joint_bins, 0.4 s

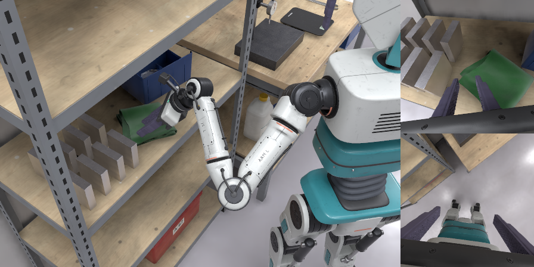R joints 149 8 -99 83 -33 98 -106, 305 14 1287, 0 0 -100, 0 -100 0, 128. L joints -43 39 74 133 37 -99 45, 207 663 1026, 25 62 -75, 92 -39 -1, 40. Torso joints 401. Camera -709 681 1949, 68 -15 -72, -18 -98 3

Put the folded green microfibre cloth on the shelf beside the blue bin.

128 128 128 128 128 128 128 255 122 132 144 104 168 148 73 79 128
